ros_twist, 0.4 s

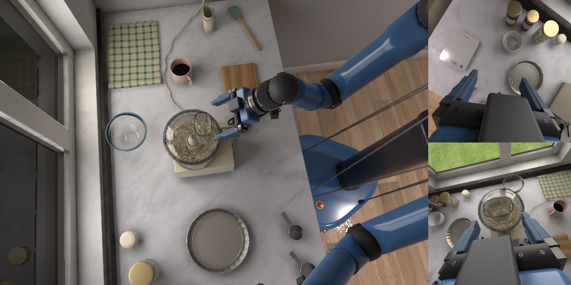R 641 -89 395, 70 -1 -71, -1 -100 0, 94. L 619 434 334, 39 16 -91, 37 -93 0, 94. Camera 700 232 1264, -4 -28 -96, -99 14 0

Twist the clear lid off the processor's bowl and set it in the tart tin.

right_twist: {linear: {x: 0.016, y: -0.003, z: -0.016}, angular: {x: 0.00, y: 0.00, z: 0.00}}
right_gripper: {position: 0.094}
left_twist: {linear: {x: 0.000, y: 0.000, z: 0.000}, angular: {x: 0.00, y: 0.00, z: 0.00}}
left_gripper: {position: 0.094}
